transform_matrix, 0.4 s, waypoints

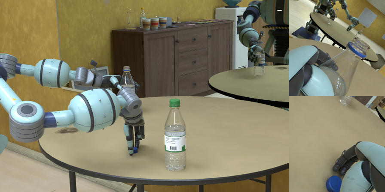R 408 -565 760, 1 0 -100, 82 57 1, 50, tips 15 14 124, 24 79 126, 6 80 126, -10 40 66. L 747 -229 862, 28 -88 -40, -95 -30 0, 82, tips 15 2 125, 21 -95 125, 4 -95 125, -13 -96 121. Camera -678 -1660 1294, 71 67 -22, 68 -73 -3
right matrix: -0.573 0.819 0.006 0.408 0.819 0.573 0.001 -0.565 -0.003 0.005 -1.000 0.760; gripper: 0.050; thumb: 0.015 0.014 0.124; index: 0.024 0.079 0.126; middle: 0.006 0.080 0.126; ring: -0.010 0.040 0.066
left matrix: 0.119 -0.953 0.279 0.747 -0.377 -0.303 -0.875 -0.229 0.919 -0.001 -0.395 0.862; gripper: 0.082; thumb: 0.015 0.002 0.125; index: 0.021 -0.095 0.125; middle: 0.004 -0.095 0.125; ring: -0.013 -0.096 0.121

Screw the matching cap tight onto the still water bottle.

right matrix: -0.573 0.820 0.006 0.408 0.820 0.573 0.001 -0.565 -0.003 0.005 -1.000 0.760; middle: 0.006 0.079 0.126
left matrix: 0.120 -0.953 0.279 0.748 -0.377 -0.304 -0.875 -0.231 0.918 0.000 -0.396 0.862; thumb: 0.015 0.001 0.124; middle: 0.004 -0.096 0.125
